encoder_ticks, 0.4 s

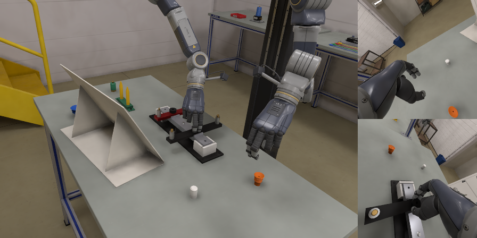R joints -4 83 -142 90 10 -30 110, 379 78 79, 0 1 -100, 61 79 0, 20, tips 13 27 124, 24 59 125, 7 64 126, -10 43 56, -22 42 51. L joints 71 12 -37 109 18 -82 -15, 421 398 195, 0 0 -100, -97 -24 0, 44, tips 15 -17 124, 23 -76 126, 6 -76 125, -10 -40 66, -21 -39 59. Torso joints 771. Base. Camera 962 792 635, -50 -71 -50, -83 55 5
2004,2991,427,3070,2164,1705,3295,20,13,27,124,24,59,125,7,64,126,-10,43,56,-22,42,51,2850,2181,1632,3286,2254,1112,1878,44,15,-17,124,23,-76,126,6,-76,125,-10,-40,66,-21,-39,59,771,0,0,2048

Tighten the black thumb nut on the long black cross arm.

2043,2864,579,3084,2281,1420,3255,5,23,50,117,22,52,122,6,48,119,-10,43,56,-22,42,51,2849,2183,1631,3288,2254,1109,1881,45,15,-18,124,24,-77,126,6,-77,125,-10,-40,66,-21,-39,58,770,0,0,2048
